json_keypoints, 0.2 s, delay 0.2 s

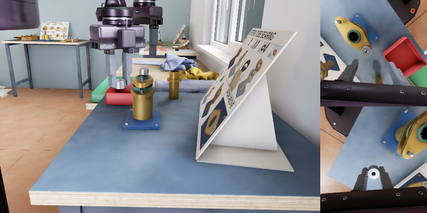R 392 -130 147, 0 1 -100, 79 62 0, 26. L 437 80 197, 0 1 -100, -66 75 1, 70. Base. Camera 474 -697 273, 2 95 -31, 100 -1 2
{"right": {"points": [392.1, -130.5, 267.2, 374.0, -144.0, 147.1, 410.2, -115.7, 147.2]}, "left": {"points": [437.9, 79.1, 316.7, 407.6, 113.4, 197.1, 467.4, 46.2, 196.4]}, "base": [0.0, 0.0, 0.000]}

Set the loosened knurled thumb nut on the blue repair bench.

{"right": {"points": [373.5, -160.8, 180.2, 365.0, -165.8, 60.2, 382.3, -155.7, 60.2]}, "left": {"points": [438.5, 52.1, 290.4, 420.3, 77.0, 170.3, 457.2, 26.8, 170.5]}, "base": [0.0, 0.1, 0.000]}
